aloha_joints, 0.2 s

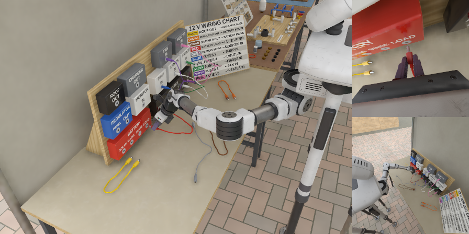R joints -67 97 100 103 112 60 137, 833 166 66, 50 12 -86, 0 -99 -14, 16. Torso joints 660. Base. Camera 145 1166 1051, 39 -69 -61, -88 -46 -4
[-1.162, 1.686, 1.747, 1.801, 1.963, 1.055, 2.391, 0.14, 0.660, 0.000, 0.000, 0.000]

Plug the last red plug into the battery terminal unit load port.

[-1.158, 1.686, 1.747, 1.795, 1.961, 1.055, 2.393, 0.00, 0.660, 0.000, 0.000, 0.000]
